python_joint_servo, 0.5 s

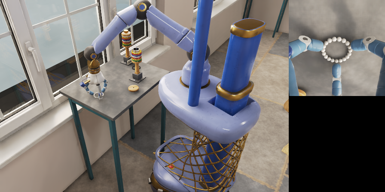R joints -24 53 39 89 -40 52 94, 398 397 810, 0 0 -100, 96 -30 0, 53, tips 0 -34 135, 30 17 136, -30 17 136. Torso joints 500. Base. Camera -609 891 1609, 62 -51 -60, -64 -76 -2
arm.servo_j([-0.417, 0.932, 0.679, 1.555, -0.693, 0.909, 1.639])
arm.gripper.move(0.053)
arm.move_thumb(0.000, -0.034, 0.135)
arm.move_index(0.030, 0.017, 0.136)
arm.move_middle(-0.030, 0.017, 0.136)
torso.move(0.500)
base.move(0.000, 0.000, 0.000)

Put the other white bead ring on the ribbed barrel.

arm.servo_j([-0.419, 0.938, 0.673, 1.558, -0.697, 0.899, 1.641])
arm.move_thumb(0.000, -0.032, 0.134)
arm.move_index(0.029, 0.017, 0.134)
arm.move_middle(-0.029, 0.016, 0.134)
